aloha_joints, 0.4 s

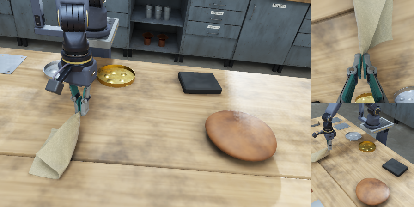R joints -1 37 10 95 -8 49 26, 559 64 89, 0 1 -100, -21 -98 -1, 2. Camera 1067 214 499, -80 5 -59, -1 99 11
[-0.009, 0.640, 0.179, 1.666, -0.131, 0.850, 0.455, 0.02]

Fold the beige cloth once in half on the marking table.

[-0.026, 0.640, 0.180, 1.649, -0.130, 0.867, 0.470, 0.00]
